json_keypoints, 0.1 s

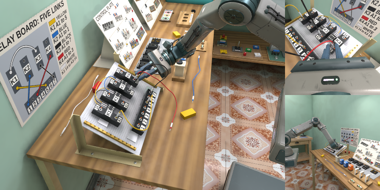R 701 104 124, 58 74 -34, 81 -47 36, 17. Base. Camera 298 831 708, 36 -68 -64, -88 -47 -1
{"arm": {"points": [631.9, 14.8, 164.6, 686.6, 112.3, 117.2, 716.3, 95.1, 130.5]}, "base": [0.0, 0.0, 0.000]}

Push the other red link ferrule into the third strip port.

{"arm": {"points": [605.4, 3.2, 187.9, 666.0, 97.8, 141.8, 694.6, 78.6, 154.8]}}
